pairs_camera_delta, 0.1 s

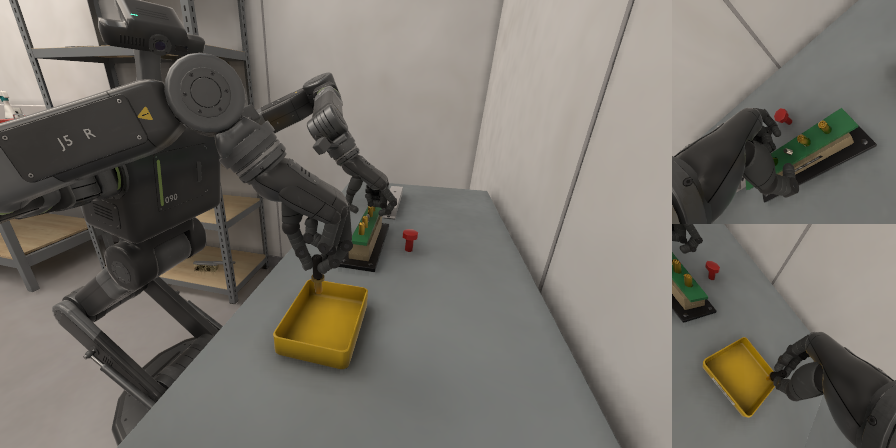R -26 47 410, -1 92 40, 100 -2 7, 4, tips 15 36 124, 24 56 125, 6 55 126, -10 43 56, -22 42 51. L 75 -19 731, -1 92 40, -96 -12 24, 29, tips 16 -16 107, 16 -77 108, 6 -44 74, -10 -40 67, -21 -39 59. Base. Camera 351, 0 -92 -40

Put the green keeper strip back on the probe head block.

R: position x=+0 y=+0 z=+0 grip=-4 thumb thumb_x=+0 thumb_y=+10 thumb_z=-3 index index_x=-1 index_y=-6 index_z=-2 middle middle_x=+0 middle_y=-6 middle_z=-2 ring ring_x=+0 ring_y=+0 ring_z=+0 little little_x=+1 little_y=-1 little_z=+1 | L: position x=+4 y=-34 z=-17 rotation rx=+0.1 ry=-1.8 rz=-0.8 grip=-1 thumb thumb_x=+0 thumb_y=+0 thumb_z=+0 index index_x=+0 index_y=+0 index_z=+0 middle middle_x=+0 middle_y=+0 middle_z=+0 ring ring_x=+0 ring_y=+0 ring_z=-1 little little_x=+0 little_y=+0 little_z=+0 | base forward=+0 left=+0 turn_left=+0.0
